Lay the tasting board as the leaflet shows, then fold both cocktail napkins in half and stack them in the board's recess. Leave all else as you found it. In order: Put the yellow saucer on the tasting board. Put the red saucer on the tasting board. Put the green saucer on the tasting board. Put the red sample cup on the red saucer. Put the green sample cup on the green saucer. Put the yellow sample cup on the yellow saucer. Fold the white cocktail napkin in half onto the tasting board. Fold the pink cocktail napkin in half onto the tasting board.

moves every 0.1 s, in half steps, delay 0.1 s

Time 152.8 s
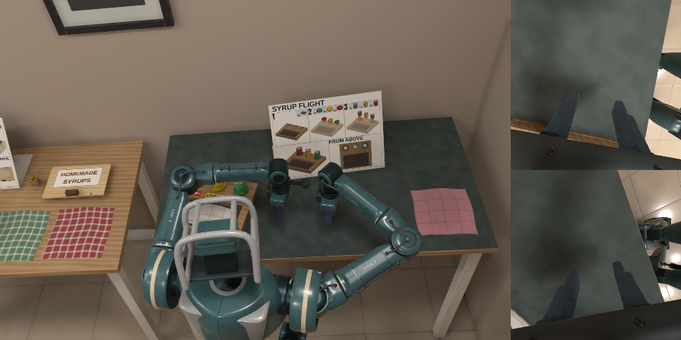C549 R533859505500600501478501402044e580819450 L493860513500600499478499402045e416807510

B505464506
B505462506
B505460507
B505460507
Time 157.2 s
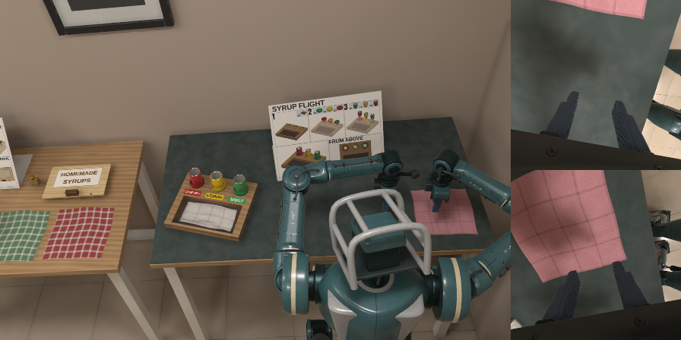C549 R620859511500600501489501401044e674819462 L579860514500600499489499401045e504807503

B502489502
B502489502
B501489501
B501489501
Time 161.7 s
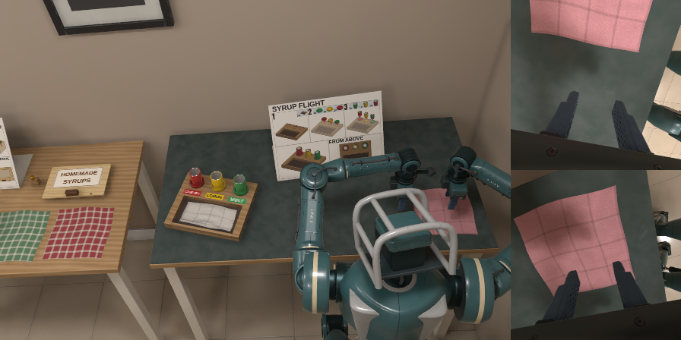C549 R633859513500600500491500400044e686818463 L592860516501600499492499400045e518807504

R479500525500492500500 L478500514500492500500 B496503480
R476500528500492500500 L478500514500490500500 B496503478
R475500530500492500500 L475500516500490500500 B496504477
R475500530501490502500 L473500517500490500500 B496504477
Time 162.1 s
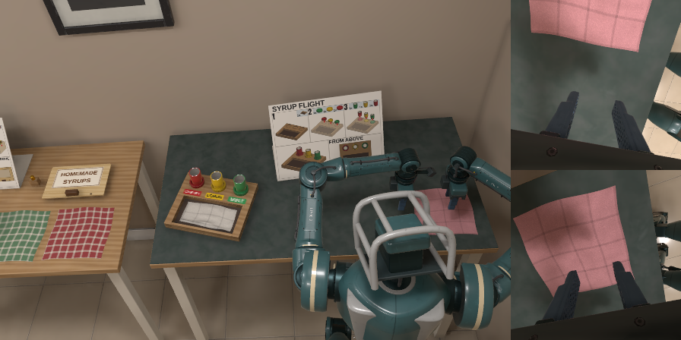C549 R633859513500600500491500400044e683818460 L592860515501600499491499400045e517807505

R474500529503490500500 L473500517500490500500 B496504476
R472500530502490499500 L473500517500490500500 B495504475
R472500530500490500500 L472500516500490500500e476494500 B495504475
R472500530500490500500 L472500516500490500500 B495504476
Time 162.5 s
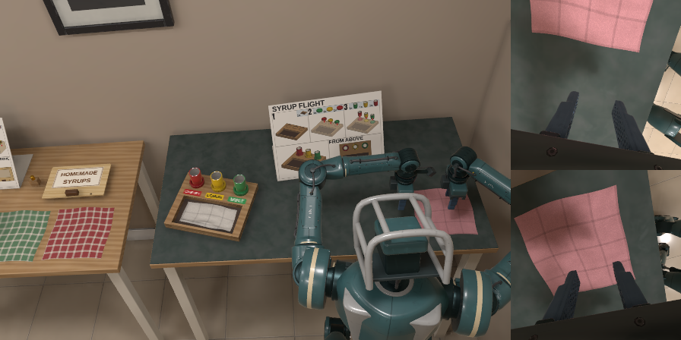C549 R633859513500600501491501400044e680817457 L592860516501600499492499400045e517808508

R475500530500490500500 L475500516500490500500 B496504476
R477500529500490500500 L476500515500492500500 B496504477
R476500528500492500500 L475500516500492500500 B496504478
R476500525500492500500 L476500515500492500500 B496504479
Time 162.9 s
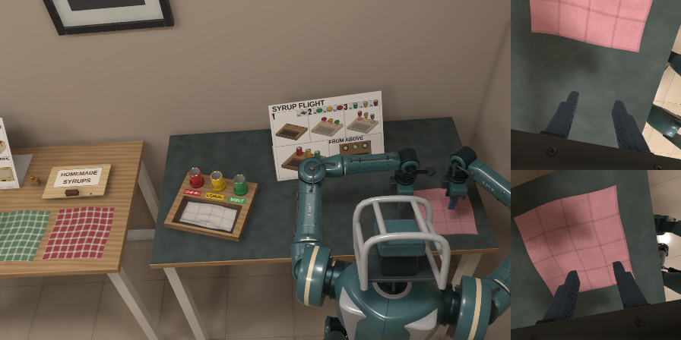C549 R633859513500600500492500400044e676817453 L592860516501600499492499400045e517807510

R478500524500492500500 L478500514500492500500 B496504480
R482500523500492500500 L481500511501492502500 B497503482
R484500519502494499500 L483500510501494502500 B497502484
R487500517502496499500 L486500508500494500500 B498502486
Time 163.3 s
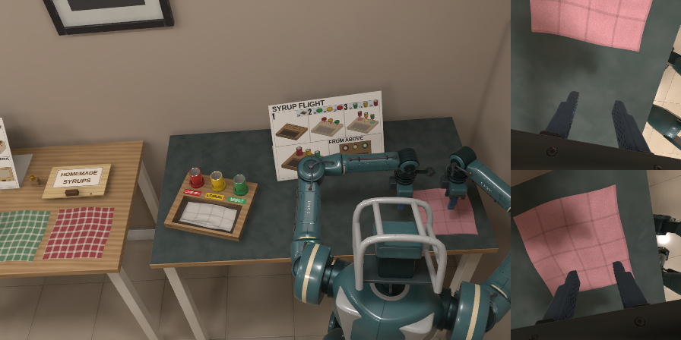C549 R632859513500600500492500400044e671817451 L592860516501600500492500400045e516807512

R488500514501496502500 L489500508 B498502489
R489500513500496500500 L490500507500496500500 B498502491
R493500507500498500500 L494500505 B499501494
R497500502500498500500 L496500501 B499501496
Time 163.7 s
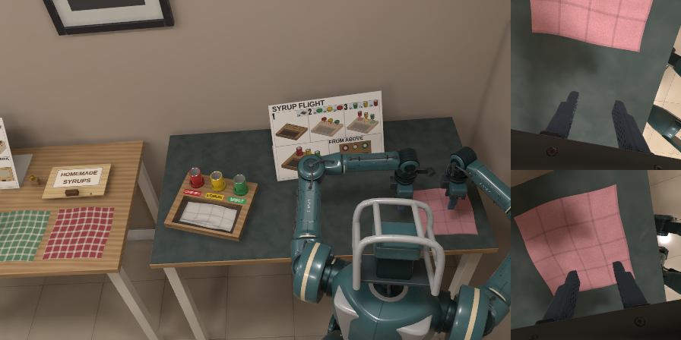C549 R632859513500600501491501400044e669816449 L592860516501600500492500400045e517808513

L498500501
hold
hold
hold
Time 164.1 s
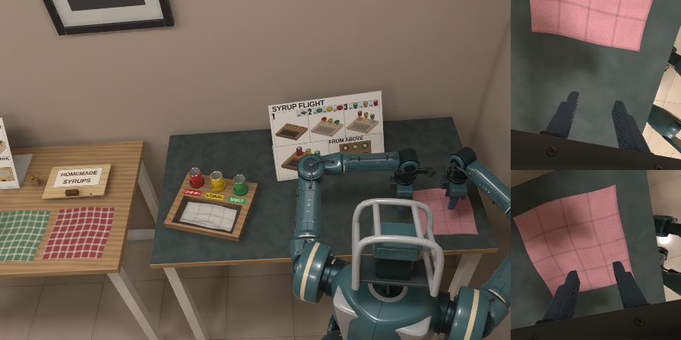C549 R632859513500600501491501400044e669816449 L592860516500600500491500400045e517808513

R511506505 L510506503
R521514509500498500500 L519514506500498500500
R535526514 L534526513
R542534517500496500500 L542530517500496500500
R547536518 L548532515500496500500
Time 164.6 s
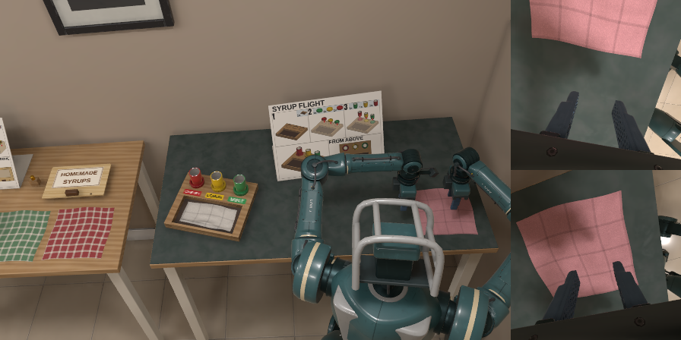C549 R636862514500600500492500400044e669818448 L595862517500600500492500400045e520809513

R550536518500496500500 L549532514500496500500
R549536519 L551536512
R546538519500498500500 L549538514502496499500
R541542515502498499500 L542540514
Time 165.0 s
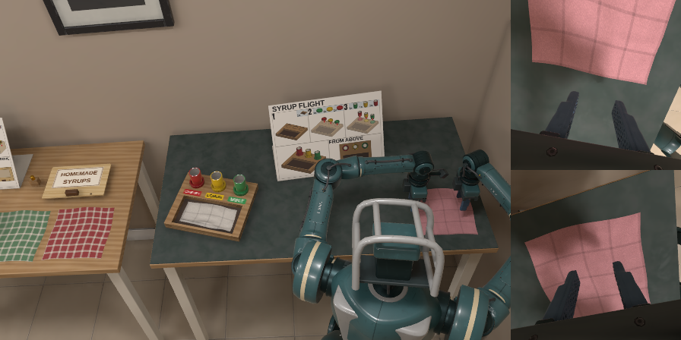C549 R646869518500600500495500400044e671822448 L605869520500600499495499400045e531814512

R533542511502496499500 L534540513
R519542506 L520540508500498500500e524518495
R507538503500500500500 L508538504e509514499
R500532500 L501532502e501512502
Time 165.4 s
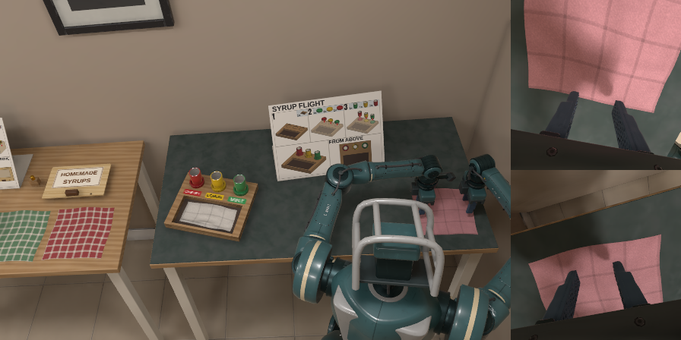C549 R653878520500600501497501400044e671826448 L613878522500600500496500400045e539819511

R498524501 L500524500
L500512500
R500504500
hold
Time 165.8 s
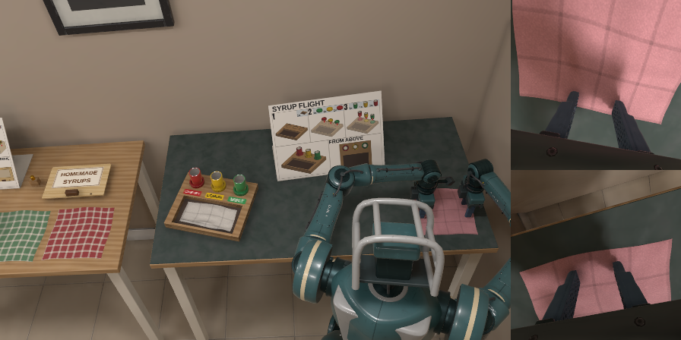C549 R653883520500600500496500400044e671829448 L613883522500600500497500400045e539821511

hold
R500504500 L500502500
R500508500 L501506502
R501510502 L501510502
R501508502 L503510500
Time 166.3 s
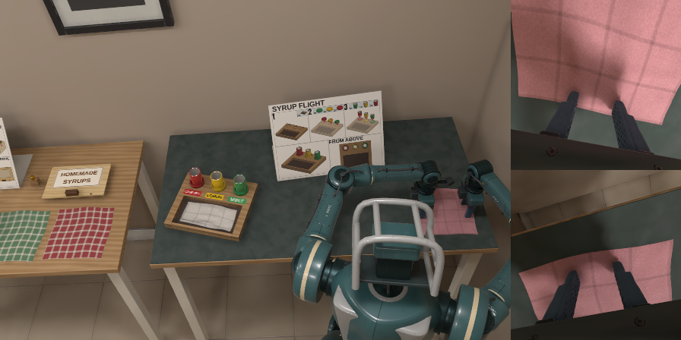C549 R653884520500600501496501400044e671829448 L613883522500600500497500400045e539821511

R500506500 L503508500
R500506500 L501506502
L501506502
hold
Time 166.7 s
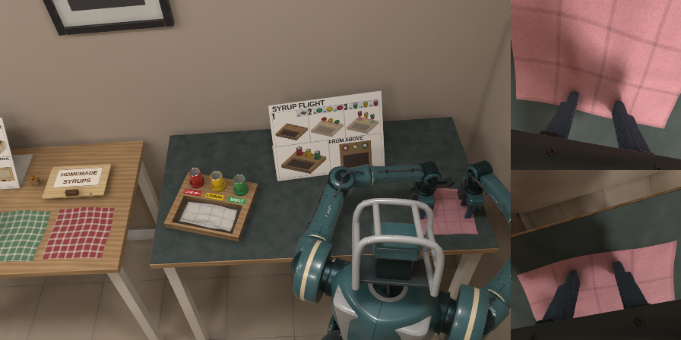C549 R653885521500600501496501400044e671829448 L613885522500600500497500400045e539822511

hold
R500504500500500500496 L501506502500500500495
hold
R500504500500500500497
hold
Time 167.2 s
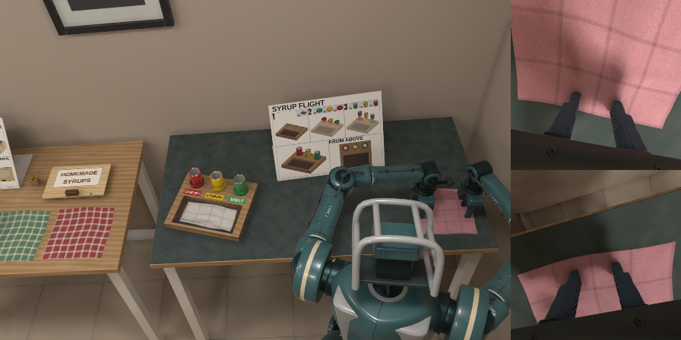C549 R653885521500600501496501400038e671829448 L613885523500600500497500400040e539822511

R501504502500500500497 L502506499500502500496
hold
L500506500500500500497
hold
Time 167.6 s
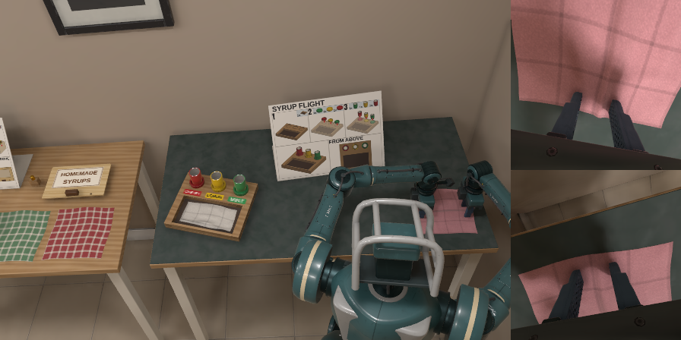C549 R653885521500600501496501400035e671829448 L613885523500600500497500400034e540822511

R501504502500500500496 L501506502500500500497
hold
R500504500500500500497
hold
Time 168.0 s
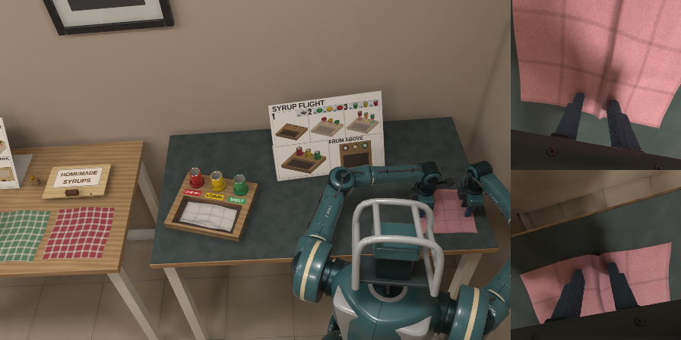C549 R653885521500600501496501400029e671829448 L613885523500600500497500400031e540822511

R500504500500500500497 L500506500500500500495
hold
hold
hold
R501504502498500501496 L500506500500500500496
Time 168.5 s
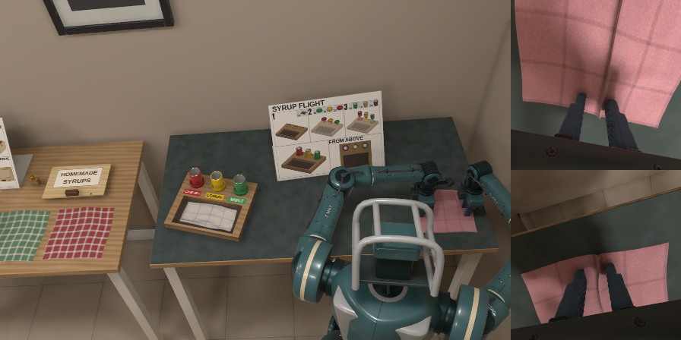C549 R653885521501600501496501400026e671829448 L613885523500600500497500400027e540822511

hold
L500506500500500500497
hold
R500506500500500500496 L500506500500500500497
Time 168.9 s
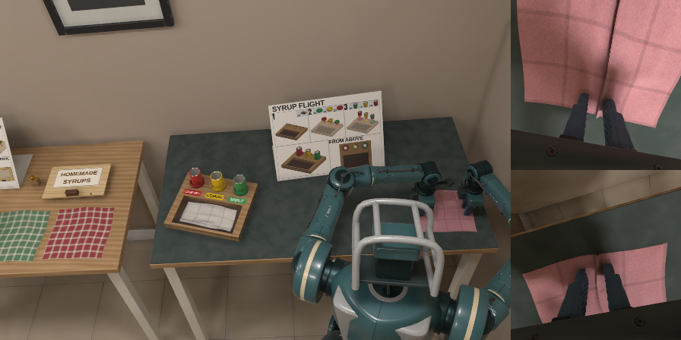C549 R653885521500600500496500400022e671830449 L613885522500600500497500400021e539822511

hold
R502504499500500500497
hold
R500504500500500500497 L501506502500500500496
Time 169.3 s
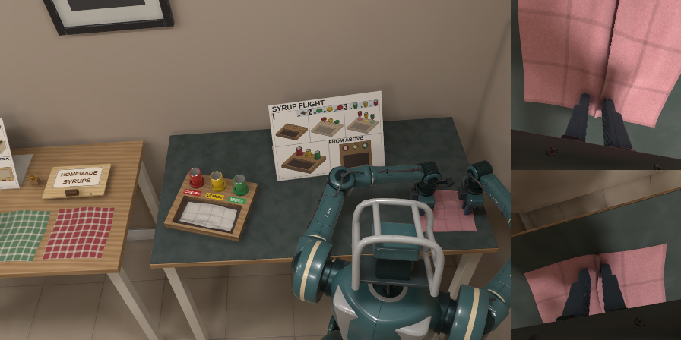C549 R653885521500600501497501400016e671830448 L613885522500600500497500400018e539822511

hold
L500506500500500500497
hold
R501504502500500500497 L500506500500502500497
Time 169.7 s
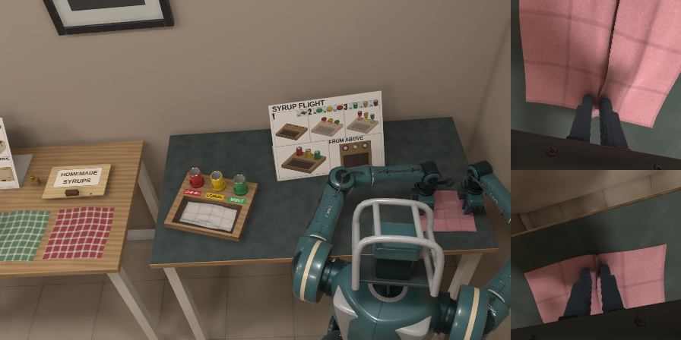C549 R653885521500600501497501400013e671830448 L613885522501600500497500400012e539822511

hold
R501504502500500500497
hold
L498506501498500501497
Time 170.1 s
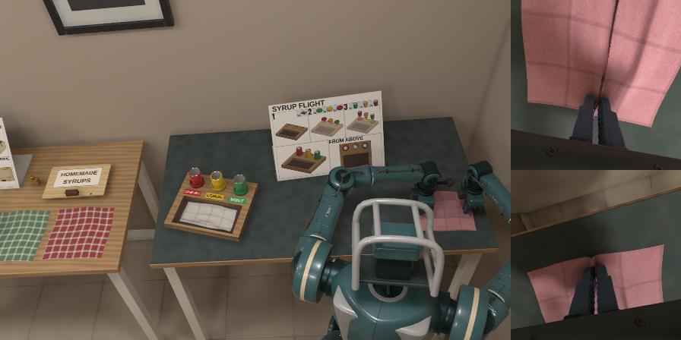C549 R653885521500600501497501400006e671829448 L613885522501600500496500400008e539822511

hold
L500506500500500500505
R502506499500500500496
L500506500500500500497
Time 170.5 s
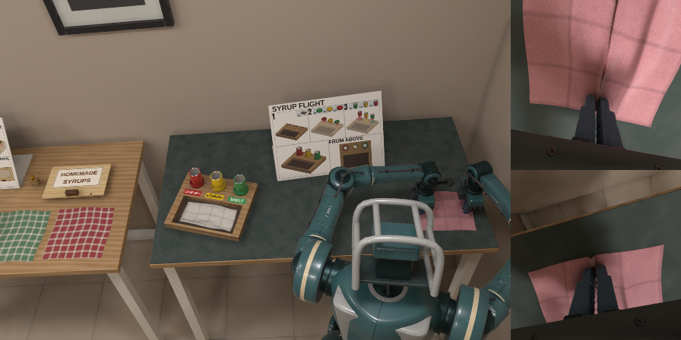C549 R653885521500600501497501400002e671829448 L613885522501600500496500400005e539822511

hold
hold
hold
R502506499498500501504
L500506500500500500504
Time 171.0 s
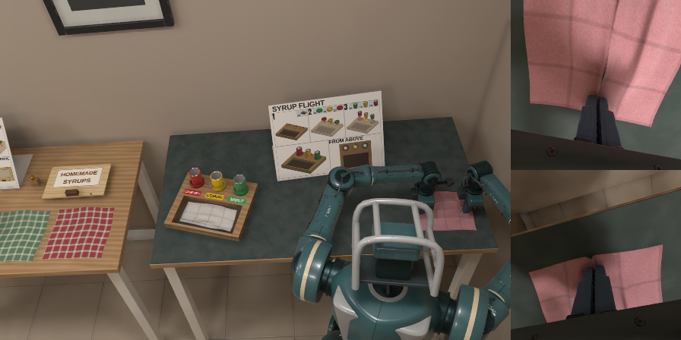C549 R653885521500600501497501400002e671830448 L613885523501600500496500400002e539822511

hold
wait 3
R502494499 L498494501
R502482499 L497480500
R503462500 L499462498
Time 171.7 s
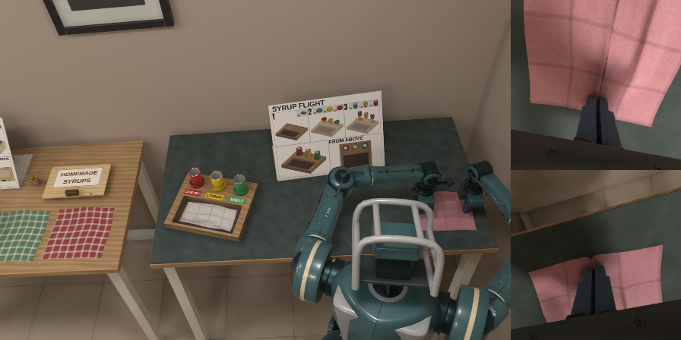C549 R653885521500600501497501400002e671829448 L613884523501600500496500400003e539822511

R502448499 L499450498
R503442500 L500446500
R503444500 L500448500e504470492
R501442502 L502446499e507468490
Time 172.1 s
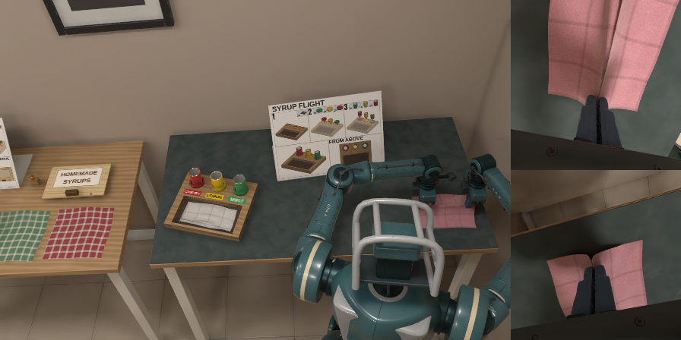C549 R654875521500600501497501400002e671825448 L613875522501600500496500400003e539818511

R498442501 L503444498
R497444502 L500446497
R496448501 L498450497
R488456501500502500500 L489456498
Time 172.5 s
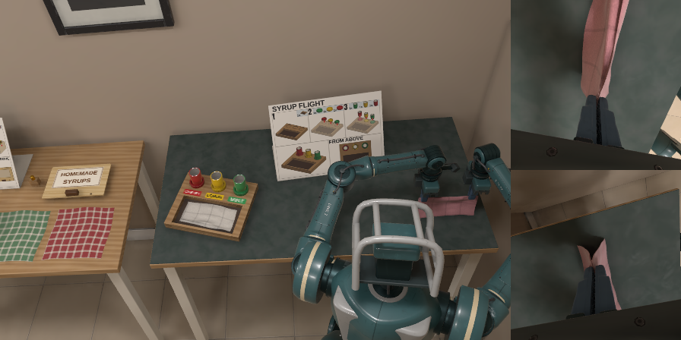C549 R653863521500600501497501400002e669820449 L614864522501600500496500400003e539812509

R480464500 L480464500500502500500
R468474496499506498500 L469474505498506501500
R458482493500508500500 L461482508498508501500
R451490494500510500500 L454490508500510500500e455488513
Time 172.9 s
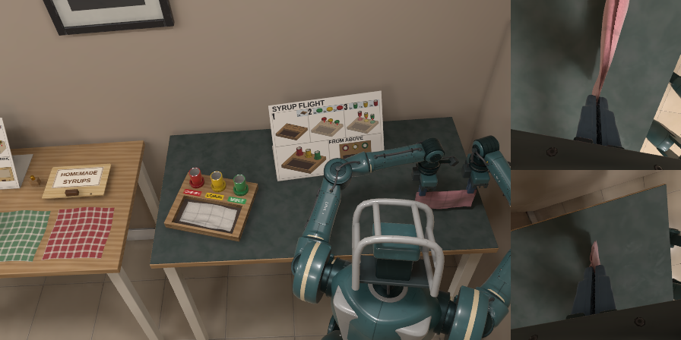C549 R649855521500600501494501400002e667816450 L610856522501600500494500400003e536809509

R448494493500510500500 L450492509500510500500
R444494494500510500500 L447494509500510500500
R443498492500510500500 L444496508500510500500
R441498491500510500500 L445496506500510500500
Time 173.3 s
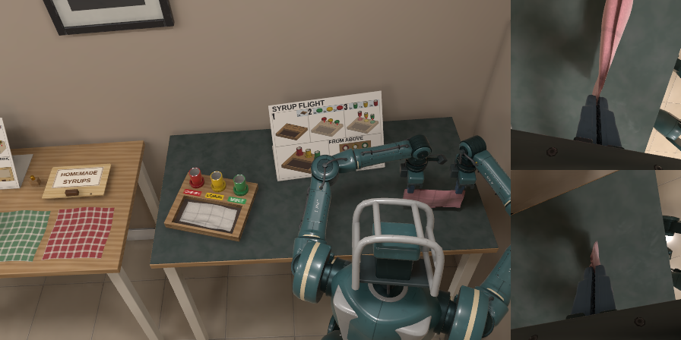C549 R639854519500600501487501401002e665815451 L600854524501600500488500401003e526807512

R443498490500510500500 L446494504498510501500
R444496491500510503500 L448494506498510501500
R445496493500510503500 L446494507500510500500e448496500
R444496494500510500500e479488512 L443496507501510502500e447496499
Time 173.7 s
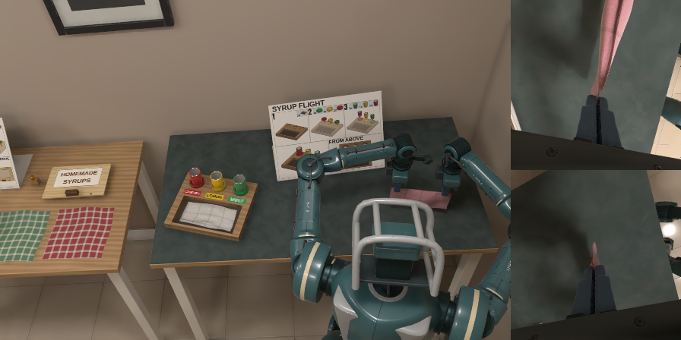C549 R627853517500600501480501402002e662814454 L589853525501600499480499402003e515808514

R443496492500510500500 L443498507500510500500e447500499
R443496492500510500500 L446498507500510500500
R444496494500510500500 L446498507498510501500
R445496493500510500500 L446494507498510501500
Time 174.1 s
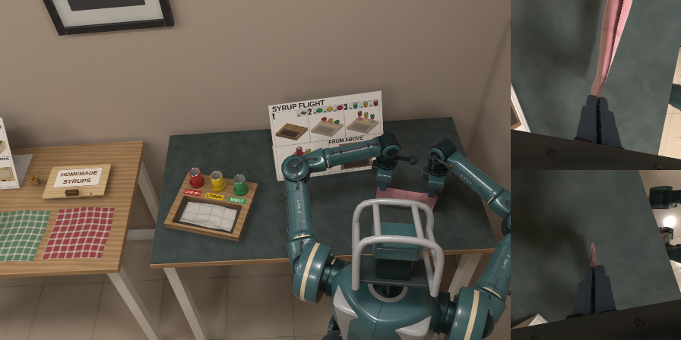C549 R615852516500600501473501404002e658812456 L577853527501600500473500404003e503808513

R446496490500510500500 L448494506500510500500
R446498490500510500500 L448494506500510500500
R445496488500510500500 L446494507501512502500
R441496491498512501500 L445496506500512503500
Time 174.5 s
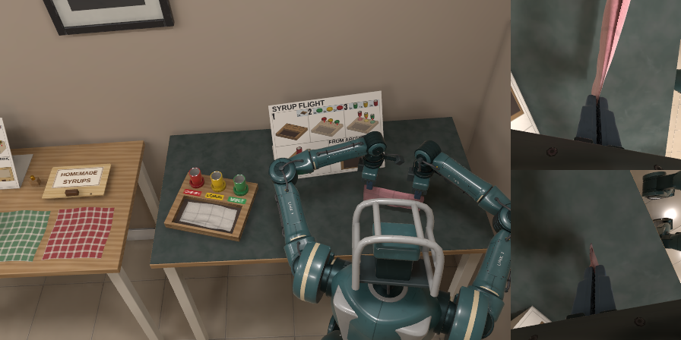C549 R604851514500600501466501406002e652810459 L566851528501600499466500406003e493809512

R443494492500510500500 L448496503500510500500e455502486
R449494495500508500500 L454498504500508500500e458500486
R456494495500508500500 L462498503500508500500
R466496497 L472498503
